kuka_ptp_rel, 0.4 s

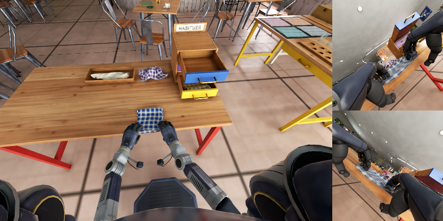R joints -16 -16 -12 84 29 17 -31, 442 -13 -9, 67 24 -70, 66 24 71, 45, tips 15 18 125, 21 78 125, 4 79 125, -13 76 122, -28 79 109. L joints 13 -22 -7 87 117 -30 -127, 441 119 -10, 67 -25 -70, -66 24 -71, 48, tips 15 -17 124, 21 -80 125, 4 -80 125, -13 -78 122, -28 -79 110. Torso joints 592. Base. Head -6 54. Camera 102 -7 663, 58 -6 -81, -10 -100 0

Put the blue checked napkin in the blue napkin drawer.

R: PTP_REL {A1 0.55, A2 -1.29, A3 -1.37, A4 1.06, A5 0.41, A6 1.56, A7 -0.81}
R: GRIP(32.4)
R: SET_thumb({thumb_x 0.0, thumb_y 8.8, thumb_z -0.4})
R: SET_index({index_x 0.0, index_y 1.1, index_z 0.0})
R: SET_middle({middle_x -0.4, middle_y -10.9, middle_z 0.3})
R: SET_ring({ring_x 0.0, ring_y -8.6, ring_z 0.0})
R: SET_little({little_x 0.0, little_y -9.0, little_z 0.0})
L: PTP_REL {A1 1.36, A2 -1.61, A3 -0.79, A4 0.96, A5 1.87, A6 -1.53, A7 -2.16}
L: GRIP(33.5)
L: SET_thumb({thumb_x -0.1, thumb_y -7.4, thumb_z -0.2})
L: SET_index({index_x 0.1, index_y 11.1, index_z 0.0})
L: SET_middle({middle_x -0.2, middle_y -2.8, middle_z 0.2})
L: SET_ring({ring_x 0.0, ring_y 8.7, ring_z 0.1})
L: SET_little({little_x -0.1, little_y 6.8, little_z 0.1})
